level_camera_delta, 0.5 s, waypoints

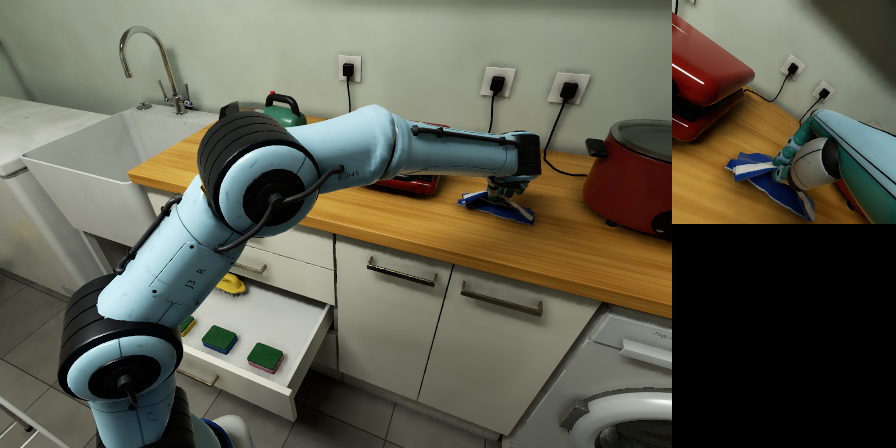R 367 455 698, 16 94 29, 46 -33 83, 0, tips 17 45 149, 25 60 149, 5 57 150, -15 57 145, -33 60 130. Camera 1000, -1 62 79, 100 2 0

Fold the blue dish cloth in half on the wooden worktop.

R469504443512500494500t503522492i499488496m500495498r500500500l500499500
